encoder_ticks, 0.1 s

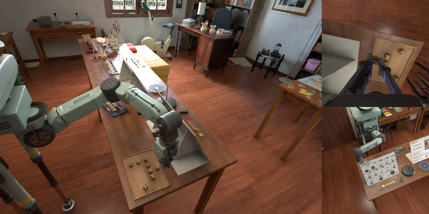R joints -11 109 88 85 -109 -94 3, 693 -308 105, 0 0 -100, -98 -21 0, 14. Torso joints 556. Base. Camera 457 -680 746, 37 71 -60, 90 -42 6
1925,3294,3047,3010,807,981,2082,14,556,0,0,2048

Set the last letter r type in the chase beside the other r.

1840,3311,3029,3081,782,984,2012,9,554,0,0,2048
